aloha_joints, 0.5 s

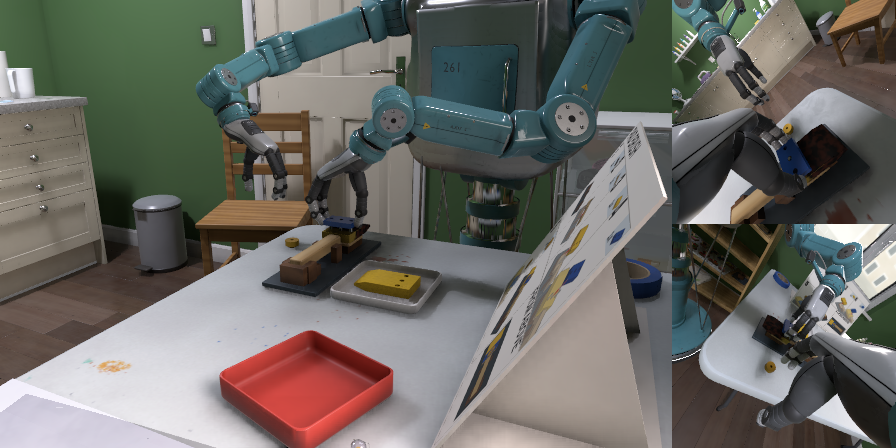R joints 73 47 -78 74 111 -65 -74, 518 -234 844, 1 0 -100, 0 100 0, 76, tips 15 1 124, 22 92 126, 4 92 125. L joints 48 4 -47 78 50 -70 -30, 496 -49 812, 0 0 -100, -27 96 0, 51, tips 16 -13 125, 21 -79 125, 4 -80 125. Torso joints 291. Base. Camera 1188 586 1098, -70 -65 -30, -68 73 -2
[0.832, 0.077, -0.819, 1.356, 0.865, -1.229, -0.528, 0.54, 0.016, -0.013, 0.125, 0.021, -0.079, 0.125, 0.004, -0.080, 0.125, 1.272, 0.813, -1.366, 1.300, 1.946, -1.128, -1.299, 0.79, 0.015, 0.001, 0.124, 0.022, 0.092, 0.126, 0.004, 0.092, 0.125, 0.291, 0.000, 0.000, 0.000]

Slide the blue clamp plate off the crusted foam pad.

[0.844, 0.080, -0.814, 1.381, 0.867, -1.255, -0.508, 0.38, 0.016, -0.025, 0.123, 0.021, -0.071, 0.124, 0.004, -0.076, 0.125, 1.272, 0.813, -1.366, 1.300, 1.946, -1.128, -1.299, 0.80, 0.015, 0.001, 0.124, 0.022, 0.092, 0.126, 0.004, 0.092, 0.125, 0.291, 0.000, 0.000, 0.000]
